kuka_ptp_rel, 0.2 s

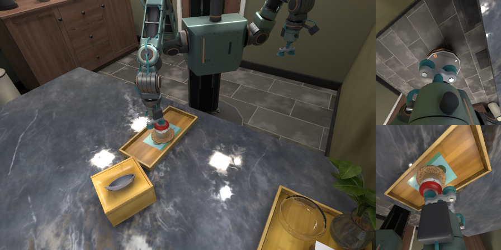R joints 145 9 -16 96 -2 -48 -36, 551 -399 82, 0 -1 -100, 34 -94 1, 40. L joints 168 14 32 109 40 -62 -7, 440 180 249, 0 0 -100, 0 -100 0, 40. Torso joints 402. Camera 1184 -402 646, -72 15 -68, 23 97 -2

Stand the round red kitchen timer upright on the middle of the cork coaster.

R: PTP_REL {A1 3.39, A2 -0.81, A3 -0.47, A4 -0.37, A5 0.06, A6 -3.82, A7 0.00}
